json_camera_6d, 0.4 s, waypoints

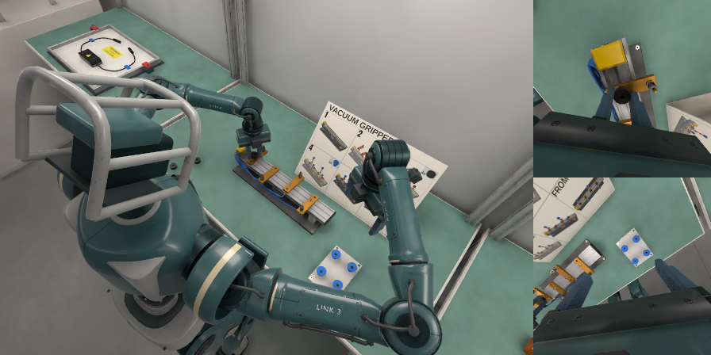R 238 83 750, 0 60 80, 33 75 -57, 110. L -46 -84 1094, 0 61 79, 96 -22 17, 27. Base. Camera 923, 0 -60 -80
{"right": {"position": [0.238, 0.083, 0.750], "rotation": [0.944, -0.264, 0.200, 0.331, 0.754, -0.567], "gripper": 0.110}, "left": {"position": [-0.046, -0.084, 1.094], "rotation": [-0.277, -0.760, 0.588, 0.961, -0.219, 0.169], "gripper": 0.027}, "base": [0.000, 0.000, 0.000]}

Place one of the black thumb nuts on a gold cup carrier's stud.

{"right": {"position": [0.238, 0.082, 0.750], "rotation": [0.944, -0.264, 0.200, 0.331, 0.754, -0.567], "gripper": 0.110}, "left": {"position": [-0.045, -0.082, 1.099], "rotation": [-0.179, -0.784, 0.594, 0.984, -0.142, 0.109], "gripper": 0.000}, "base": [0.000, 0.000, 0.000]}
